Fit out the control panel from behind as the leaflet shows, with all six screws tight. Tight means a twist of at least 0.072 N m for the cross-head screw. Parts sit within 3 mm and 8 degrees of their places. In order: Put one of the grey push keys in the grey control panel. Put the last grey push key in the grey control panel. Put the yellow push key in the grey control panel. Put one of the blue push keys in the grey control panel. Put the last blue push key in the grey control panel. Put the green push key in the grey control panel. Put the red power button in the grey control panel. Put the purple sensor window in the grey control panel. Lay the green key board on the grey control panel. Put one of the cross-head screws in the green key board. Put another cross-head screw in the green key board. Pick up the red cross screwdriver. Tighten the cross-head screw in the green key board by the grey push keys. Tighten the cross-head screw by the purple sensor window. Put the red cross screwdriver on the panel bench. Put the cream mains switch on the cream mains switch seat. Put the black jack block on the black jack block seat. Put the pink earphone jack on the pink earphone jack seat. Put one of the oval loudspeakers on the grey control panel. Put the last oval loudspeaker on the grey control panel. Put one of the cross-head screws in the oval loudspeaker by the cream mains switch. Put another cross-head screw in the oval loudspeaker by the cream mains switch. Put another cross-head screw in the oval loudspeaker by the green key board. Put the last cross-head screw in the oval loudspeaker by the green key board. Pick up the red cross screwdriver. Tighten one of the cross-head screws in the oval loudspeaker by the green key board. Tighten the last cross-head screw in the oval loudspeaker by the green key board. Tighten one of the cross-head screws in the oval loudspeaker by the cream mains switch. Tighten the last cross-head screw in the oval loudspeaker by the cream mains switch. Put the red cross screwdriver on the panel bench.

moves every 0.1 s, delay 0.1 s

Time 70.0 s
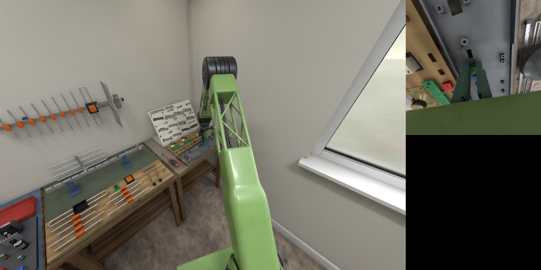C534 R499676469500600500570500429013e512526394

R500502500
R500502500
R500501500
R500502500
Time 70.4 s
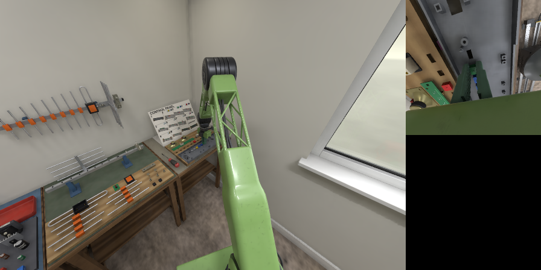C534 R499677469500600500570500429013e512527395

R500502500
R500502500
hold
hold
